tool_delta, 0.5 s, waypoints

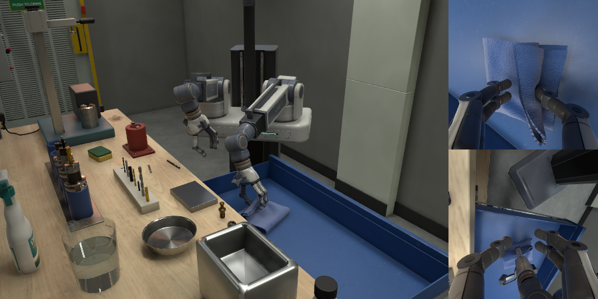R -83 599 1355, 30 95 8, 64 -26 73, 36, tips 0 -27 145, 12 26 147, -12 26 146. L 93 770 1215, 28 93 -25, -70 38 60, 37, tips 0 28 146, 12 -27 147, -12 -27 147. Camera 1563, -1 41 91, 100 3 0

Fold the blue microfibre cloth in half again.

R500500500500500500501t500499500i500500500m500500500 L500479463497500500499t500500500i500500500m500500500
